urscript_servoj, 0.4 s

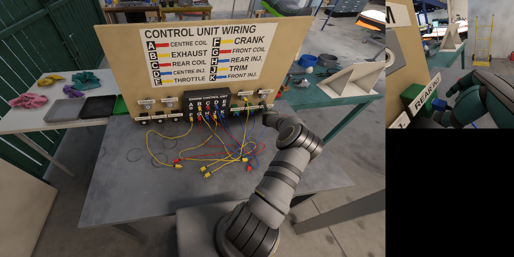R joints 50 63 26 71 51 -22 -3, 626 -385 73, 76 1 -65, 1 -100 0, 19, tips 13 17 104, 13 61 105, 6 37 62. Torso joints 587. Base. Head -8 49. Camera 18 147 706, 65 -9 -75, -14 -99 0
servoj([0.8745, 1.0939, 0.4493, 1.2429, 0.8934, -0.3788, -0.0487])
rq_move(195)
set_thumb([0.013, 0.017, 0.104])
set_index([0.013, 0.061, 0.105])
set_middle([0.006, 0.037, 0.062])
set_torso([0.587])
set_base([0.000, 0.000, 0.0000])
set_head([-0.1413, 0.8550])

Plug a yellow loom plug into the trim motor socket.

servoj([0.8964, 0.7385, 0.4696, 1.5929, 1.1149, -0.5395, -0.0301])
rq_move(193)
set_base([0.000, 0.000, 0.0001])
